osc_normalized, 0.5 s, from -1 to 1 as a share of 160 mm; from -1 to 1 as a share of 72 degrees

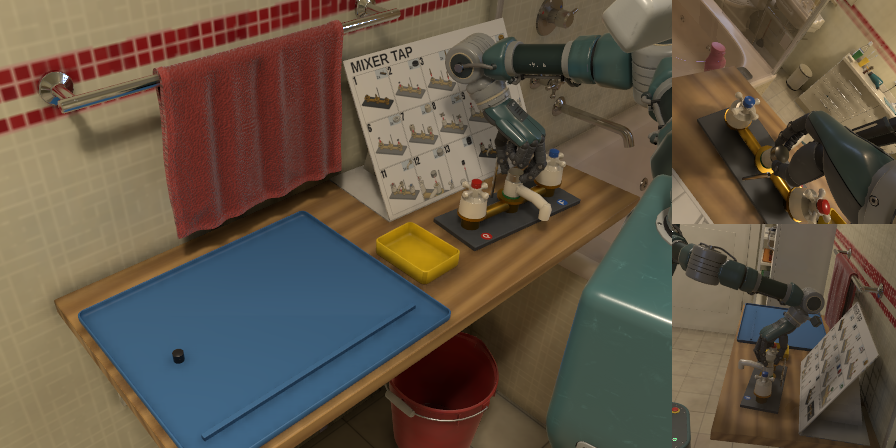R 387 -551 94, 0 0 -100, -100 -7 0, 20, tips 15 29 124, 24 63 126, 6 65 125, -10 43 56, -22 42 51. Base. Camera 49 486 698, 48 -67 -57, -81 -58 1

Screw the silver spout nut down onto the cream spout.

[0.000, 0.000, 0.000, 0.000, 0.000, 0.000, 0.34, -0.010, -0.105, 0.017, 0.011, 0.096, 0.015, 0.000, 0.085, 0.017, 0.000, 0.000, 0.000, 0.000, 0.000, 0.000, 0.000, 0.000, 0.000]
